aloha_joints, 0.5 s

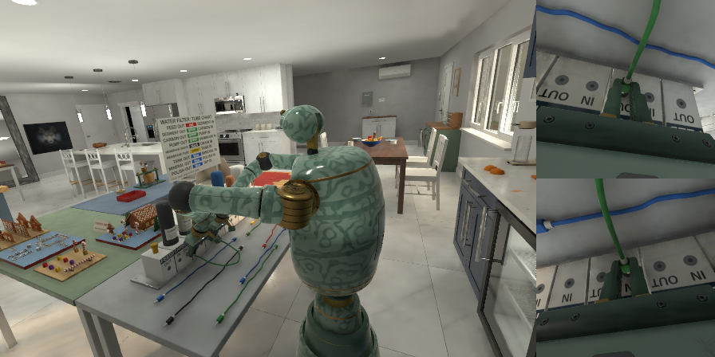R joints 104 4 -125 81 -130 62 -105, 595 -21 70, 49 -1 -87, 0 100 -1, 13. L joints 108 20 -130 93 -132 55 -104, 595 125 73, 49 0 -87, 0 100 0, 13. Torso joints 309. Base. Camera -157 841 654, 42 -86 -27, -90 -42 -8
[1.893, 0.347, -2.273, 1.615, -2.305, 0.960, -1.817, 0.12, 1.811, 0.076, -2.181, 1.407, -2.268, 1.085, -1.830, 0.12, 0.309, 0.000, 0.000, 0.000]

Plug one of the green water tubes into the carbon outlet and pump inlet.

[1.873, 0.329, -2.264, 1.538, -2.259, 0.933, -1.873, 0.00, 1.788, 0.058, -2.173, 1.319, -2.229, 1.061, -1.894, 0.00, 0.309, 0.000, 0.000, 0.000]
